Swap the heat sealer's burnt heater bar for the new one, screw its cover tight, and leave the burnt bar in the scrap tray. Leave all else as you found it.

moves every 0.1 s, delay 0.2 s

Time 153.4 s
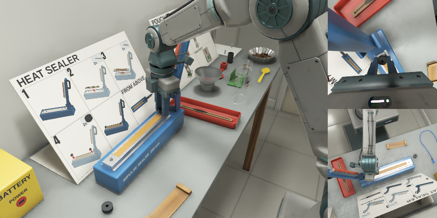C535 R499618418500600500553500415024e548523354

R501500499500523500500
R500500499500518500500
R501500499500513500500
R501500499500510500500e502500501
R501500499500509500500
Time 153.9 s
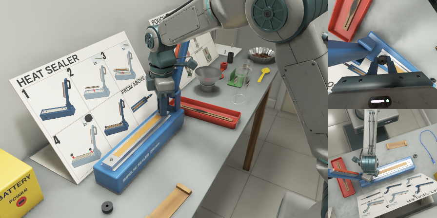C535 R499618418500600501521501402024e546524352

R500500499499509500500
R500500499499508500500
R500500499500506500500
hold
hold
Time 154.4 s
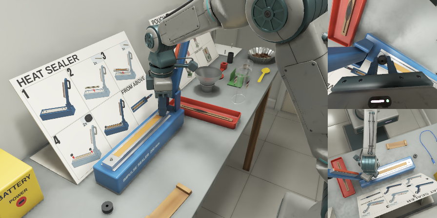C535 R499618418500600500509500400024e546524352

R500500500500500500500
hold
hold
hold
R500500500500500500514
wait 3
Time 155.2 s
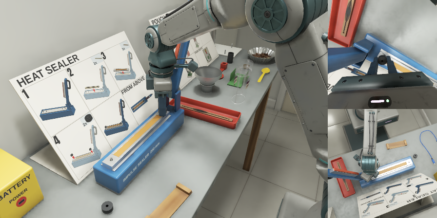C535 R499618418500600500508500400033e546524352

R500499500
R501493500500501500500
R501486500500501500506
R499482494500500501500
R494483484500497500500
R489487472500488500500
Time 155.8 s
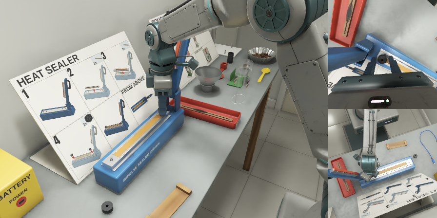C535 R499616418500600500507500400044e547523352

R485491464500477500500
R482496457500472500500
R479498453500471500500
R478498450500472500500
R480496450500472500500
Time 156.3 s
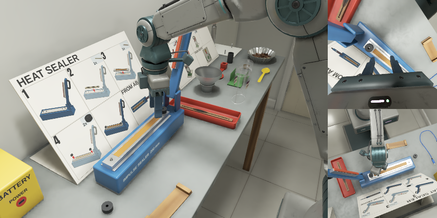C535 R493610404499600500533501405044e551519345

R481496449500472499500
R480496449499472499500
R480499449499471500500
R481502450499470500500
R482506453500468500500
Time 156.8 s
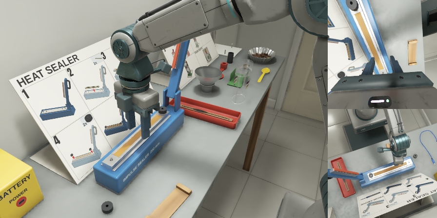C535 R483608378500600500574500433044e554517337

R481509458500468500500
R482514462500470500500
R483519465500473500500
R485526470500475500500
R487532476499477500500
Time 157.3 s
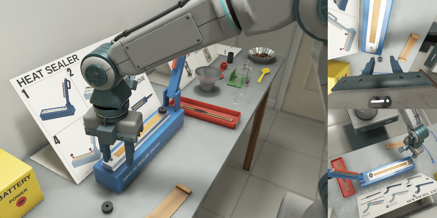C535 R474611357500600500597500476044e551517333

R491532485499481500500
R495529493500485500500
R498522498500489501500
R498516499500493501500
R499509500500496500500
